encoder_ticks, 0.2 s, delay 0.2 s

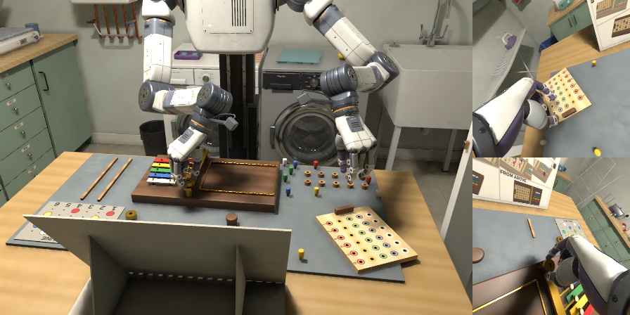R joints 29 1 -45 88 -16 -107 84, 545 -60 934, 0 0 -100, 67 -74 -1, 11, tips 7 29 125, 22 64 126, 7 44 71, -10 41 64, -21 41 57. L joints 24 46 -28 106 22 -81 54, 561 342 988, -1 0 -100, -91 -41 1, 12, tips 11 -26 124, 21 -72 125, 6 -34 78, -12 -67 121, -18 -33 68. Torso joints 840. Base. Camera 1418 181 1490, -87 -11 -48, -12 99 -2
2383,2060,1538,3046,1861,828,2998,11,7,29,125,22,64,126,7,44,71,-10,41,64,-21,41,57,2316,2572,1733,3254,2301,1124,2667,12,11,-26,124,21,-72,125,6,-34,78,-12,-67,121,-18,-33,68,840,0,0,2048

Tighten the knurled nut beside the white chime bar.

2383,2060,1538,3046,1861,827,2998,0,15,26,125,15,67,126,7,44,71,-10,41,64,-21,41,57,2316,2572,1733,3254,2301,1124,2667,12,11,-26,124,21,-72,125,6,-34,78,-12,-66,121,-18,-33,68,840,0,0,2048
